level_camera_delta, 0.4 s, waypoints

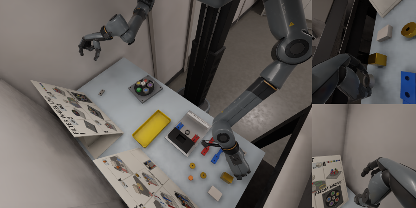R -375 485 606, -43 82 -37, -89 -33 30, 31, tips 17 14 124, 26 79 125, 6 44 75, -13 40 67. L 319 723 95, 50 87 0, -16 10 98, 18, tips 16 -23 123, 26 -69 125, 6 -44 70, -13 -40 62. Camera 1643, -6 85 52, 100 6 0

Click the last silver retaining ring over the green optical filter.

R500500500500500500499t500500500i500499501m500500500r500500499 L467447532499522518485t503484496i499517495m500500495r500499496
